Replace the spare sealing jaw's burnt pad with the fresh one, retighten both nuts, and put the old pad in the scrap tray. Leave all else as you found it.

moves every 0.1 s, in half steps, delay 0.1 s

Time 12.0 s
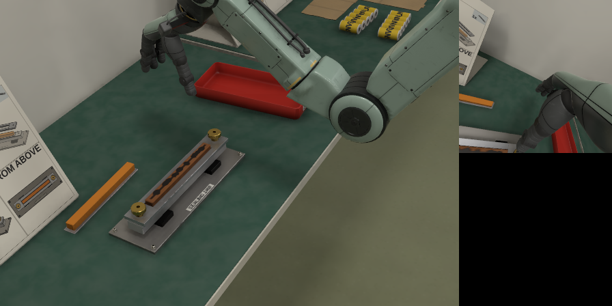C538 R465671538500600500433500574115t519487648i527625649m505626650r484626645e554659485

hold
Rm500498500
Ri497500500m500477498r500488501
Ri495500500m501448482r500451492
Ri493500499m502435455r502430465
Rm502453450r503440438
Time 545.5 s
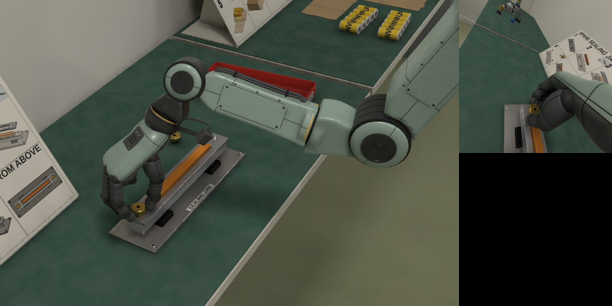C538 R452705477500600500409500459023t520534649i531576650m508576650r486548580e559663472

R502500500500508500500t500511498i499498499m500497499r500500498
R504500500500510500500t501517496i499495498m500494498r500500496
R502500500502514500500t501514497
R500500500502518500500t502511497m500493497r500500496
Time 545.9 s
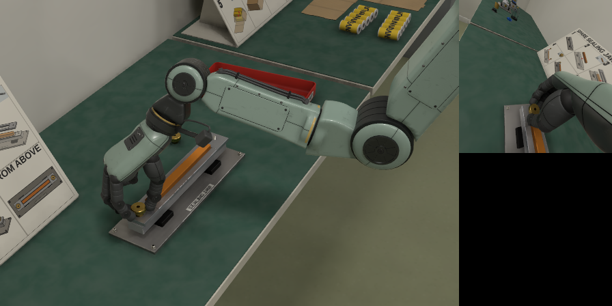C538 R453705477500600500406500465019t519538648i530576650m508576650r486548577e561664471

R500500500500520500500t502511497i499494498r500500497
R500502498500524500500t502512497r500500497
R500500498500526500500m499493497r500501497
R500500498500526500500t502514496m499492497r500501497
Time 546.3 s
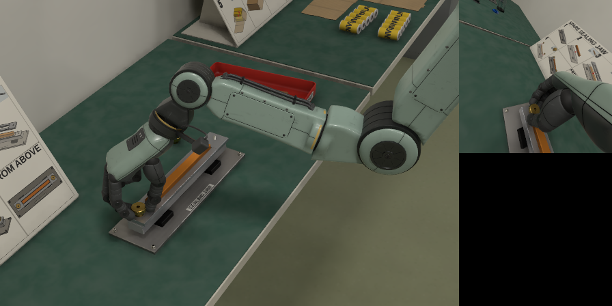C538 R453705477500600500402500482019t519537648i531575649m509576650r486549573e564665469

R500500500500524500500t503516496i499493498r500501497
R500500500500524500500r500501497
R500500498500526500500m500491497r500501497
R500500500502526500500t503517495r500501498
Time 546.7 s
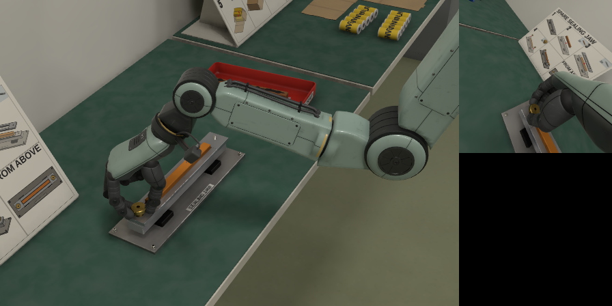C538 R453705477500600500400500501019t519538648i531575649m508575650r486550569e565666466

R500500500502526500500r500502498
R500500498500526500500m499491496r500501499
R500500498500526500500
R500500500500526500500
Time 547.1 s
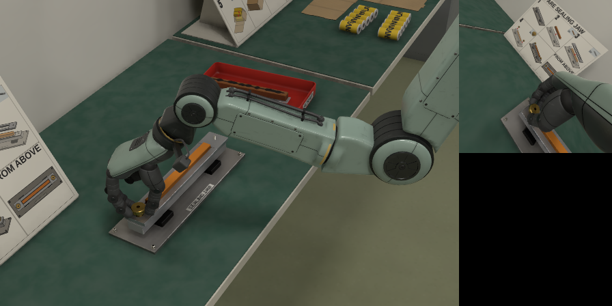C538 R453705477500600500402500521019t519538648i531575649m508575650r486552567e566666464

R500500500500524500500
R500500500500524500500
R500500500500526500500
R500500500502526500500
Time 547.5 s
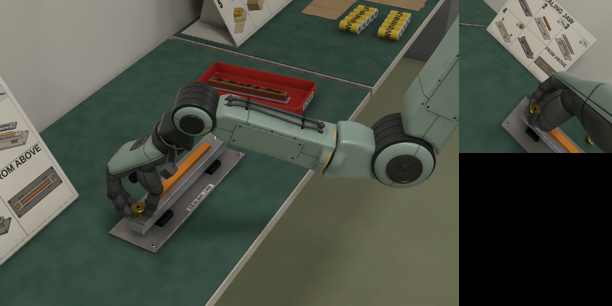C538 R452705477500600500408500540018t519538648i531575649m508575649r486552567e566666463

R500500500502526498500
R500500500500526498500
R500500500500526500500
R500500500500526500500t504517495i499492498
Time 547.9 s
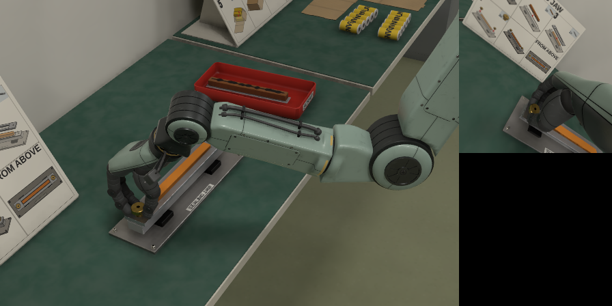C538 R452705477500600500418500557018t519538648i531575649m508575649r486552567e564665461

R500500500500524500500
R500500500502524500500
R500500500502526500500
R500500500500524500500
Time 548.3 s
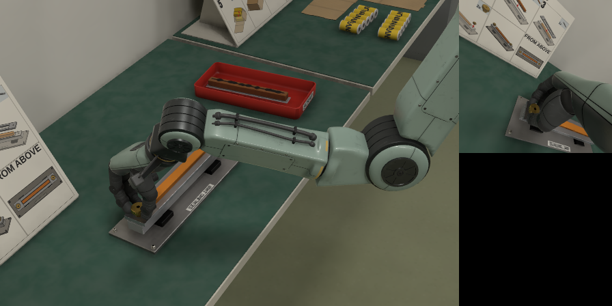C538 R452705477500600500431500572018t520538648i531575650m508575649r486552567e561664459

R500502500500522500500
R500502500500520498500
R500500500500516498500
R500500500500512500500
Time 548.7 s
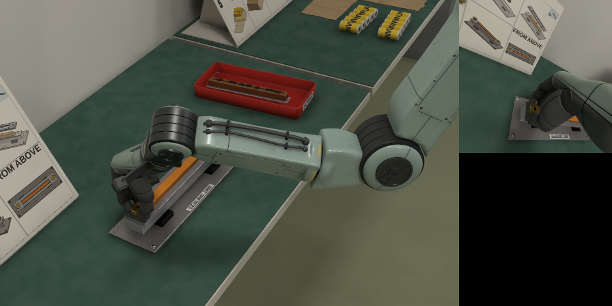C538 R452705477500600500443500582018t520538648i531575650m508575649r486552567e558663458

R500500500500508500500
hold
hold
Rt502513496i498494498m500494498
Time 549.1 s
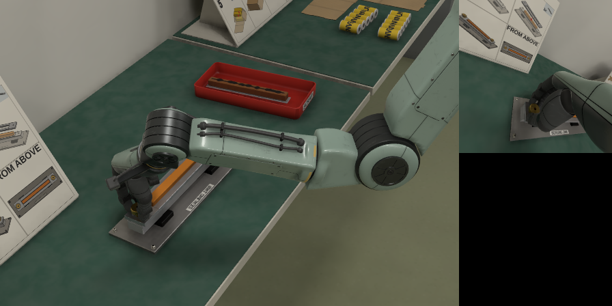C538 R452705477500600500447500585018t520538648i531575650m508575649r486552567e557662457

Rt501504499i499498499m500498499
Rt500499500i500501500m500501500
hold
Rt500499500i500501500m500501500
Ri500501500m500501500
Rt500497500i500503500m500503500
Rt500493500i500507500m500507500r500499503
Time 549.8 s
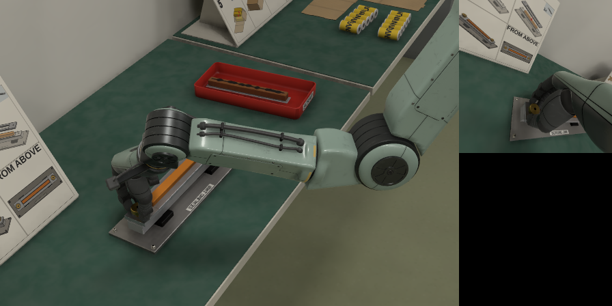C538 R452705477500600500447500585024t520535649i531578650m508578650r486552567e557662457

Ri500506500m500506500r500499506
Rt500496500i500503500m500503500r500499507
Rr500499507
R500500500500492500500r500499506
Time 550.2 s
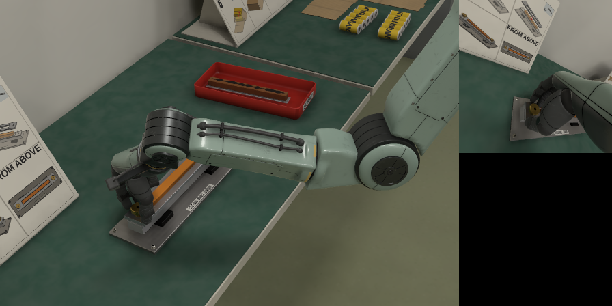C538 R452705477500600500447500585035t520529649i531583650m508583650r486550575e557662457

R500500500500484500500i500501500m500501500r500498505
R502500502500476500500
R502500500500468500500t500499500
R502498500500458500500
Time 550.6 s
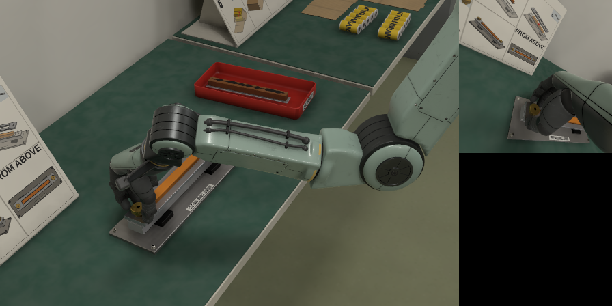C538 R452705477501600500433500574036t520529649i531584650m508584650r486548580e561664459

R500498502500450500500m500501500
R500500502498448502500
R500500502498448502500
R500500502500446500500
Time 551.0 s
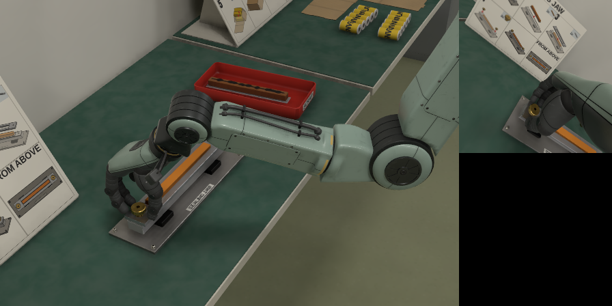C538 R452705477500600500409500542037t520528649i531584650m508585650r486548580e565666462

R500498500500446500500
R500500500498448500500
R500500502498448500500m500499500
R500498502498448500500
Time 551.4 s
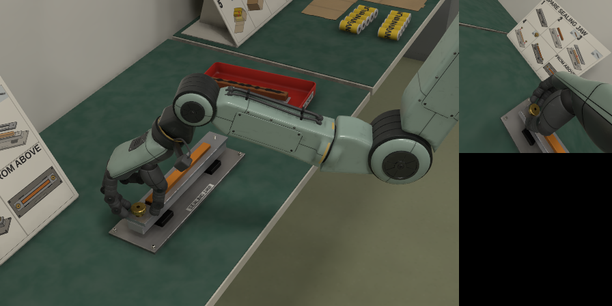C538 R453705477501600501400501502037t520528649i531584650m508585650r486548580e565666466

R500498502498448500500t500501500i500499500
R500500500498454500500t500504500i499499500
R500500500498464500500t500501500i500499500
R500500500498474500500
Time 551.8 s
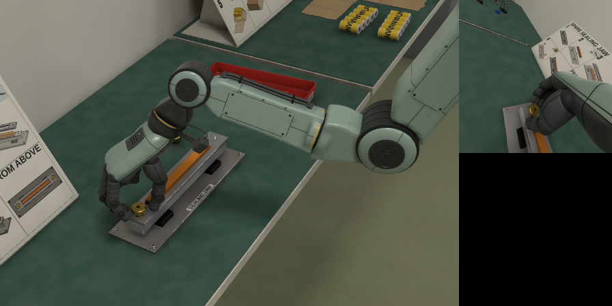C538 R452705477500600500405500468034t520530649i531583650m508584650r486548580e561664471

R500500500500480500500
R500500502500490500500
R502500500
hold
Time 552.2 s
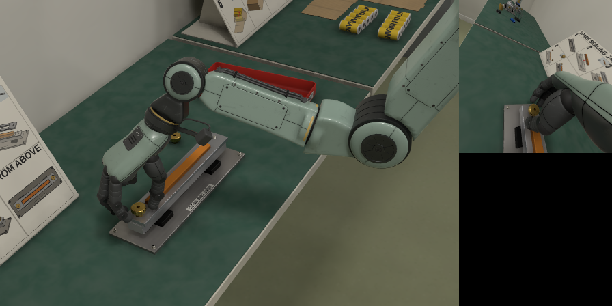C538 R453705477500600500408500460035t519529649i531583650m508584650r486548580e559663472

hold
R500500500t500501500i500499500m500499500
Rt500503500
Rt500507498i499497499m500497499r500501498
Rt500502500i500498500m500498500r500501500
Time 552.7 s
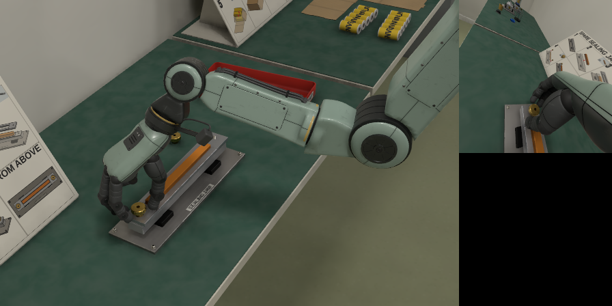C538 R453705477500600500408500460031t520532648i531582650m508583649r486548579e560663472

R500500500t500503500i500495500m500495500r500500501
Rt500505501i500493501m500493501
Rt500499500i500499500m501500500
Rt500506498i499498499m500498499r500500498
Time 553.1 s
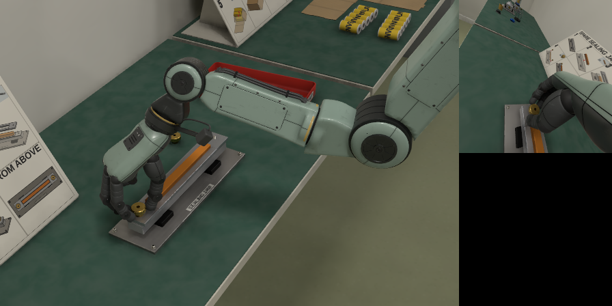C538 R453705477500600500408500460024t520535649i531577650m508578650r486548580e560663472

Rt501513496i499496498m500496497r500500496
Rt502518495i499492498m499491497
Rm500493498r500500496
R498500500500502500500r500500497
R498500500500506500500r500500497
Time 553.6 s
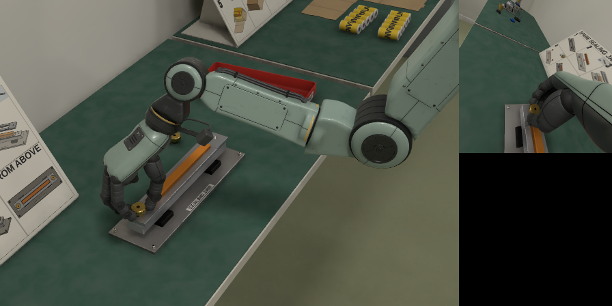C538 R453705477500600500408500460019t520537648i531575649m508576649r486548575e560663472

R500500500500510500500r500501497
R500500498500514500500r500501497
R500500498500518500500
R500502500500522500500r500501497
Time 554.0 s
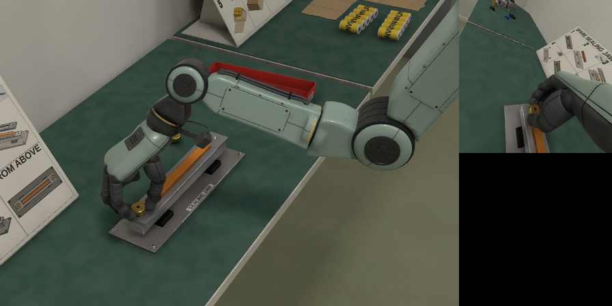C538 R453705477500600500405500468019t519537648i531575649m508576649r486549571e561664470

R500502500500524500500
R500502500500526500500
R498502500502526500500r500501498
R500502500502526500500
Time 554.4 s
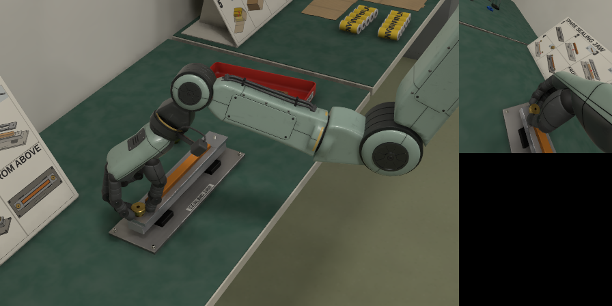C538 R453705477500600500401500486020t519537648i531575649m508577649r486550569e564665468

R500502500500526500500
R498502502500526500500
R498502502500526500500
R498502502500526500500
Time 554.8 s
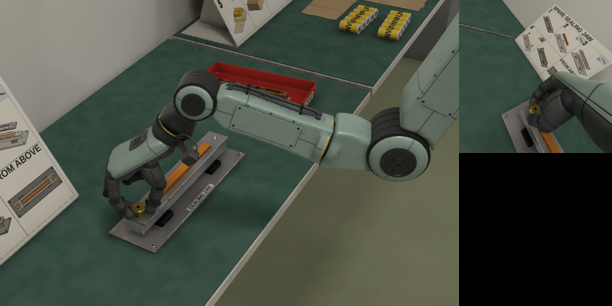C538 R453705477500600500400500506019t518537648i531575649m508577649r486551567e566666466

R500502502502526500500
R500502502502526500500t505516496m499493497r500501500
R500502502500526498500
R500502502500526498500
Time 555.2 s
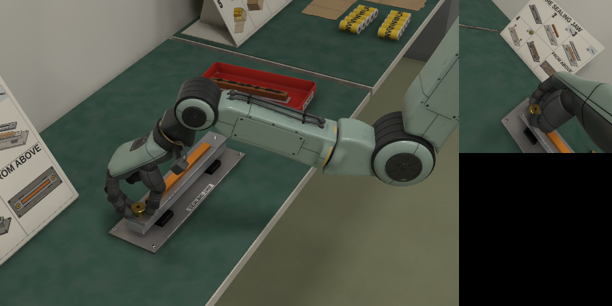C538 R453705477500600500403500526019t517538648i531575649m508577649r486552567e566666464

R500502502500526500500
R500502502500526500500
R500502502502526500500t507515496m500493498
R500502502502526498500
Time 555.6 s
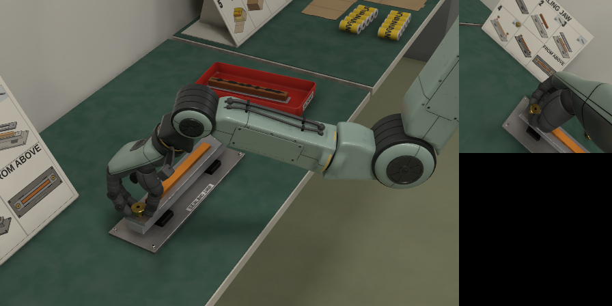C538 R452705477500600500410500544019t517538648i531575649m508576649r486552567e566666462

R500502502500526498500
R500502502500526500500
R500502502500526500500
R500502502500526500500
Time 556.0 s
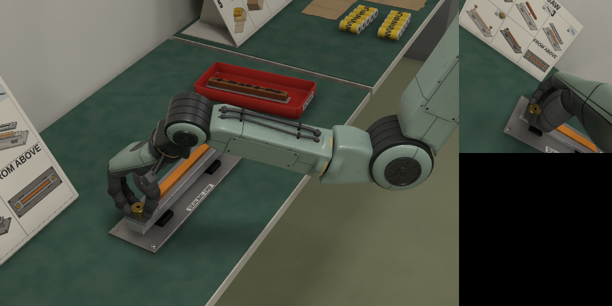C538 R452705477500600500420500561018t518538648i531575649m508576649r486552567e563665460

R500502500500520500500
R500502502500512498500
R500500502500510498500
R500500502500510500500
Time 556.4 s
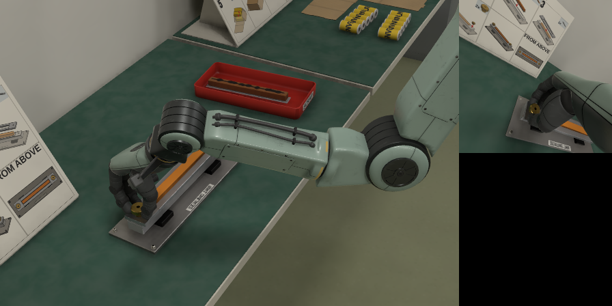C538 R452705477500600500429500570019t518538648i531575649m508576649r486552567e561664459

R500502502500510500500
R500500502500508500500
R500500502500508498500
R500500502500508498500t508516496i498493498
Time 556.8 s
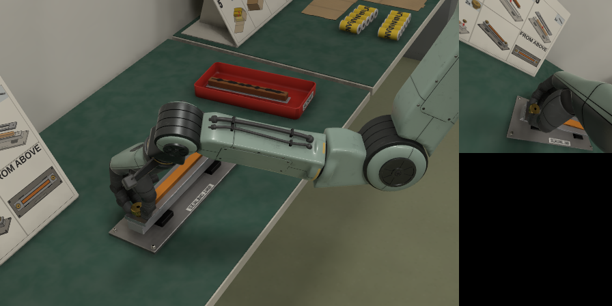C538 R452705477500600500433500575019t518538648i531575649m508576649r486552567e560664459

R500500500500508500500
R500500500500510500500
R500500502500510500500
R500500502500508500500
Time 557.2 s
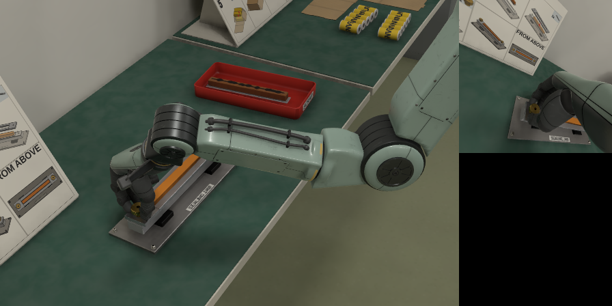C538 R452705477500600500438500579019t518538648i531575649m508576649r486552567e559663458

R500500502500506500500
R500500502500506500500
R500500500500498500500
hold
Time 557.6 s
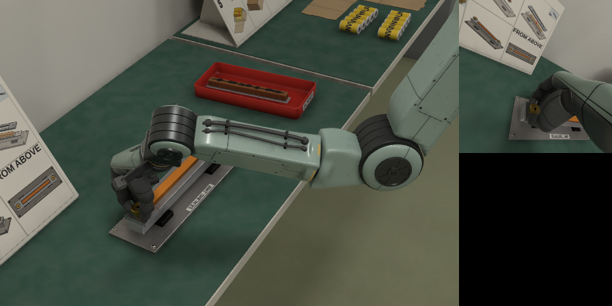C538 R452705477500600500441500581019t518538648i531575649m508576649r486552567e559663458

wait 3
Rt505509498i499496499m500496499
Rt500501500i500499500m500499500
Rt500499500i500501500m500501500
hold
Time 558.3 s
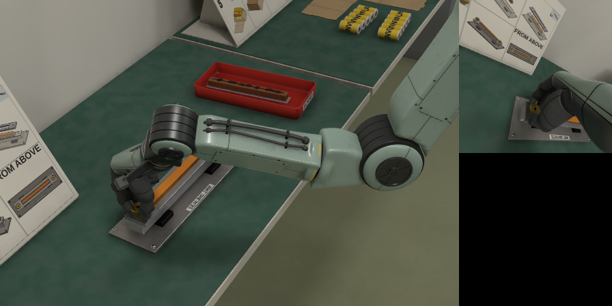C538 R452705477500600500439500579020t518537649i531576650m508577650r486552567e559663458

Rt501500500i500501500m500501500
Rt501499500i500501500m500501500
Rt501496500i500505500m500505500
Rt502492500i499508500m500506500r500498505
Rt501494500r500497508
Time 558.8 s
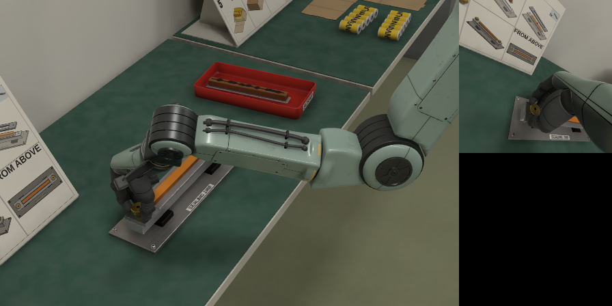C538 R452705477500600500439500580027t518534649i531579650m508581650r486552567e559663458

Rt501497500i500502500m500501500r500497508
R500500500500498500500r500499506
R500500500500492500500r500499505
R502498502500482500500t500499500i500501500m500501500
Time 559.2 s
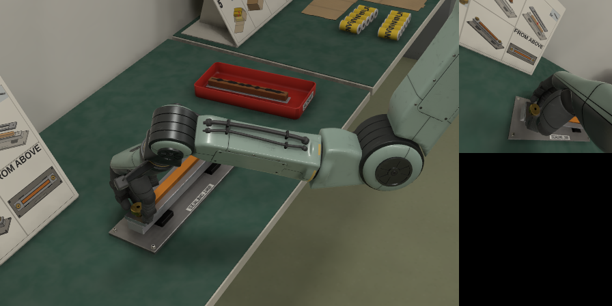C538 R452705477500600500438500579035t519529649i531583650m508583650r486549577e559663458

R502498502500474500500i500501500r500500502
R502498502500468500500
R500500500500460502500
R500500500500454502500
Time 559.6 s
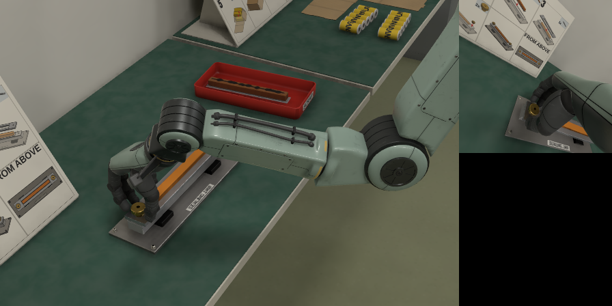C538 R452705477500600500423500563037t519528649i531584650m508584650r486548580e564665461

R502500500500454500500
R502500502500454500500
R500500502498454500500
R500500500498456500500t500501500i500501500
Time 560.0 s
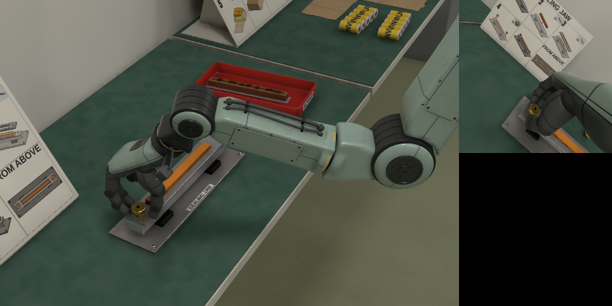C538 R453705477500600501405500532037t519528649i531584650m508584650r486548580e566666464

R500500500500462502500t501505500i500499500m500498500r500500499
R500502502500470502500t500501500i500500501m500499500r500500501
R500502500498478500500t500501500i499500500r501500500
R500500500498486500500t500498500i500499500r500500501
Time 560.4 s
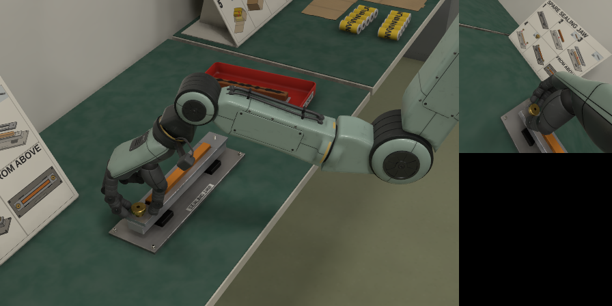C538 R453705477500600501400500505034t520531649i531584650m508583650r486548580e566666466

hold
hold
Rt500501500m500499500
Rt500503500i500496500m500497500
R500500502t500507500i500493500m500493500
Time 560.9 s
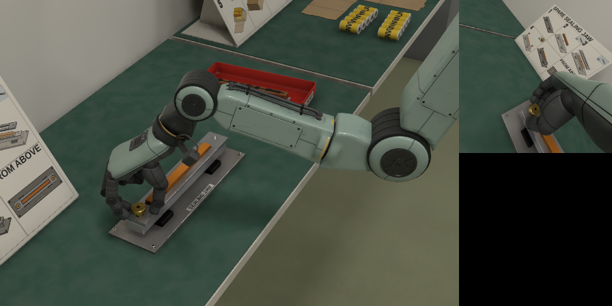C538 R453705477500600500400500501033t520530649i531582650m508582650r486548580e566666467

Rt500509500i500490500m500491500
R500500500
Rt501508498i499496499m500497499r500500498
Rt502521493i498491497m500492496r500500496
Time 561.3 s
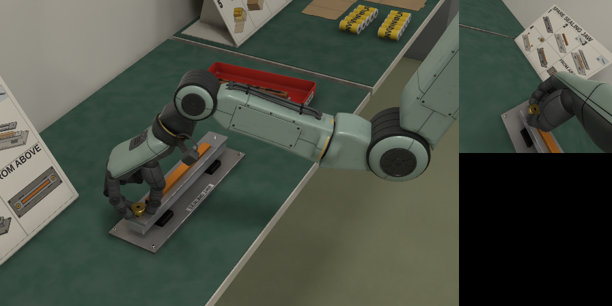C538 R452705477500600500400500501021t520536649i531576650m508576650r486548580e565666467

Rt504532487i497485494m499486493
Rr500500496
Rt503532487i497482494m499484493r500500497
Rr500500497
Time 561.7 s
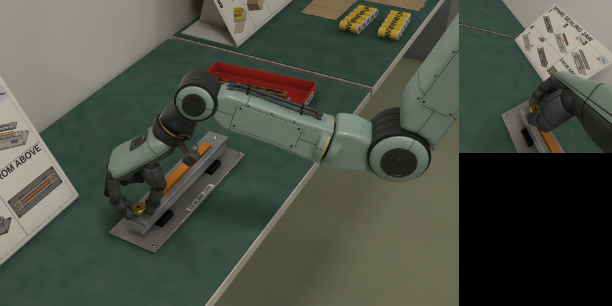C538 R453705477500600500400500501017t520539648i531575650m507575649r486549575e566666467

Rt503529489i498484495m500486494r500501497
Rt502522493i498487496m501489496r500501497
Rr500501497
Ri498488496r500501497
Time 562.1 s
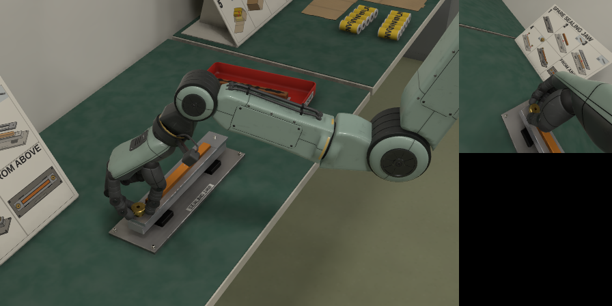C538 R453705477500600500400500501018t520538648i531575650m508575649r486550571e566666467

Rt502525491i498487495r500501497
Rt502530489i497485495m499486494
R500500500500502498500t503533487i497483494m499484493r500501498
R500498500500504500500r500501499
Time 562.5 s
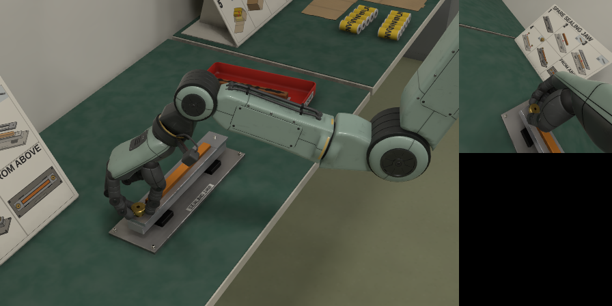C538 R453705477500600500400500502018t520538648i531575650m508575649r486551568e565666467

R500498500500508500500
R500498500502510500500
R500500500502510500500
R500500502500510500500
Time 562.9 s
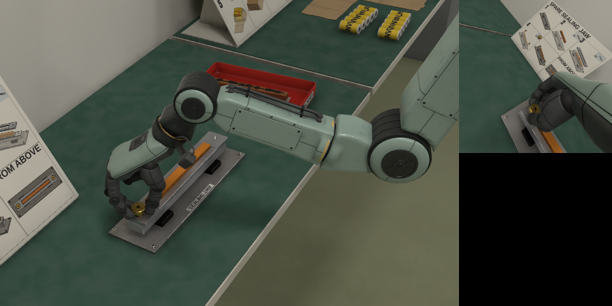C538 R453705477500600501400500509017t519538648i532574650m508575649r486551567e566666466

R500500502500510500500
R500500502500512500500
R500500502500512500500
R500498502500510500500
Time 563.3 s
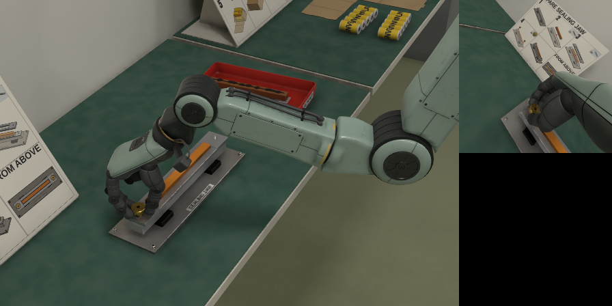C538 R452705477500600500401500517017t518538648i532574650m508575649r486551567e566666465

R500498502500510500500
R500498502500512500500
R500498502500512500500t507533487
R500498502500510500500
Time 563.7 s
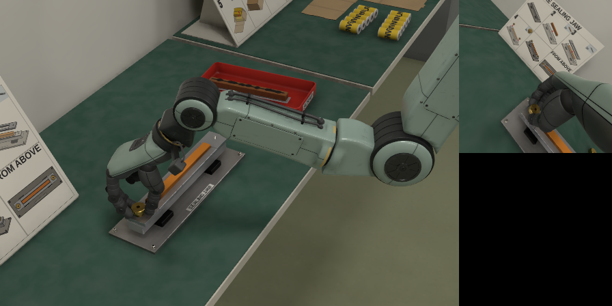C538 R452705477500600500403500525017t516538648i532573649m508575650r486551567e566666464

R500498502500510500500
R500500502500512500500
R500500502500512500500t509533486
R500498502502512500500
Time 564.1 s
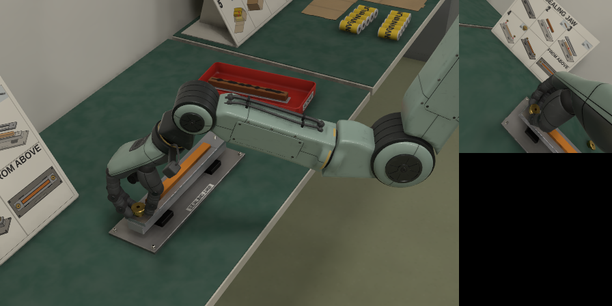C538 R452705477500600500405500532017t515538648i532573649m508575650r486551567e566666463

R500500504502512500500
R500500504500512500500t511533486m499483492
R502498504500512500500
R502500504500512500500
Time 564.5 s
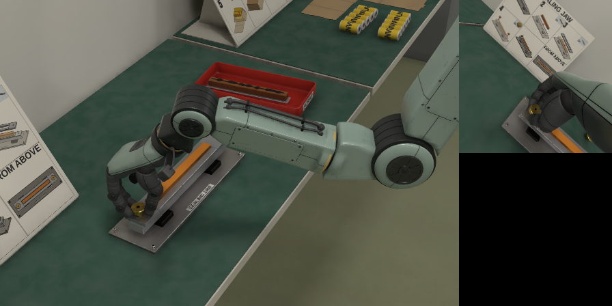C538 R452705477500600500408500540017t515538648i532572649m508575650r486551567e566666463

Rt513533487
R500498504500506498500
R500498502500506498500
R500500502500506500500
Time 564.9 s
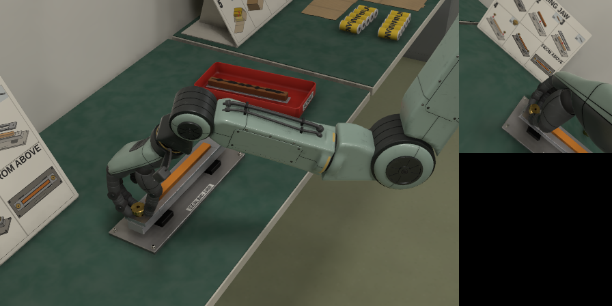C538 R452705477500600500410500544017t516538648i532572649m508575650r486551567e565666462

R502498502500506500500
R502498502500506500500t513534486
hold
R500498502500506500500
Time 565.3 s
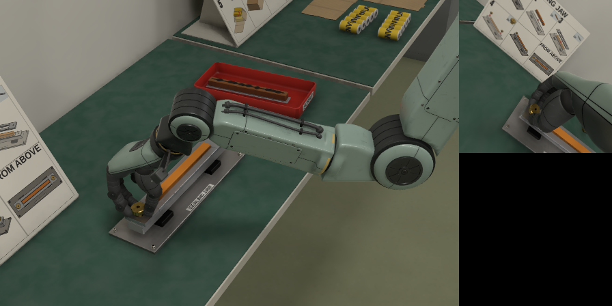C538 R452705477500600500411500546017t516538648i532573649m508575650r486551567e565666462

Rt514534486i496485494
R500498502500506500500
hold
R500498502500506500500
